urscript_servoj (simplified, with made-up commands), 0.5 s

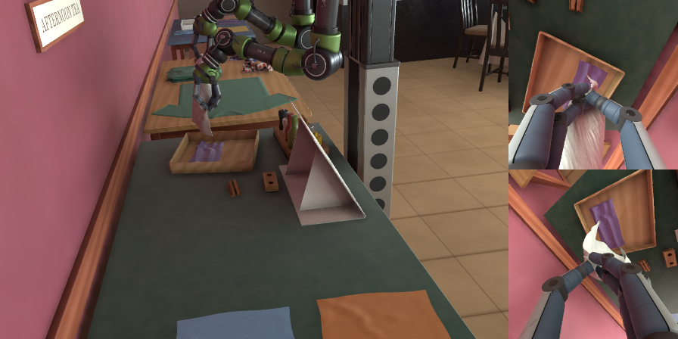R joints -19 -7 133 -31 -82 -139, 475 -154 378, 25 2 -97, -86 46 -21, 0, tips 0 -4 146, 12 2 146, -12 4 148. L joints -37 -1 105 -34 -70 -131, 477 7 242, 14 0 -99, 98 16 14, 0, tips 0 -2 143, 12 -14 144, -12 -4 147. Torso joints 840. Base. Camera 460 1632 743, -8 -90 -42, -99 12 -7
right: servoj([-0.3296, -0.1150, 2.3247, -0.5350, -1.4371, -2.4313])
right: rq_move(255)
right: set_thumb([0.000, -0.004, 0.146])
right: set_index([0.012, 0.002, 0.146])
right: set_middle([-0.012, 0.004, 0.148])
left: servoj([-0.6518, -0.0211, 1.8396, -0.5996, -1.2206, -2.2845])
left: rq_move(255)
left: set_thumb([0.000, -0.002, 0.143])
left: set_index([0.012, -0.014, 0.144])
left: set_middle([-0.012, -0.004, 0.147])
set_torso([0.840])
set_base([0.000, 0.000, 0.0000])

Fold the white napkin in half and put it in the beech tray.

right: rq_move(254)
right: set_thumb([0.000, 0.016, 0.134])
right: set_index([0.012, -0.012, 0.139])
right: set_middle([-0.012, -0.015, 0.138])
left: set_thumb([0.000, -0.013, 0.137])
left: set_index([0.012, -0.011, 0.143])
left: set_middle([-0.012, 0.012, 0.140])
